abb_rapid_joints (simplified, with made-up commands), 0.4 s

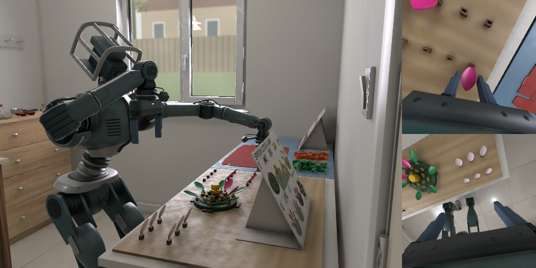R joints 99 44 -66 112 -71 115 -106, 377 -178 295, 0 0 -100, 0 -100 0, 110. L joints 90 54 -104 55 -81 83 -163, 524 488 52, -8 -1 -100, -29 96 1, 38. Torso joints 330. Base. Camera 1065 -1068 496, -48 86 -17, 88 48 0
T_ROB_R: MoveAbsJ [98.9,43.7,-65.8,111.7,-71.3,115.2,-106.4], v10, fine, tool0;
T_ROB_R: g_MoveTo 110.0;
T_ROB_L: MoveAbsJ [89.6,54.4,-104.1,55.1,-81.3,82.6,-163.3], v10, fine, tool0;
T_ROB_L: g_MoveTo 37.7;
Set_torso [329.9];
Set_base [0.0,0.0,0.0];

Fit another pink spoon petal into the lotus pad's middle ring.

T_ROB_L: MoveAbsJ [89.9,54.7,-103.9,55.4,-81.2,82.6,-163.3], v10, fine, tool0;
T_ROB_L: g_MoveTo 27.0;
Set_base [-0.1,0.1,0.0];
